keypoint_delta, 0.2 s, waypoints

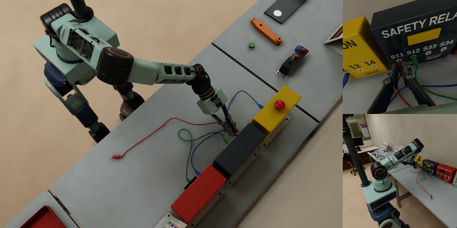R 211 1103 417, 55 62 -56, -70 -1 -71, 11. Base. Camera 1174, -3 91 41, 100 3 0

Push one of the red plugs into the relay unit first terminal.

R507499491493500492509500508 B500500500
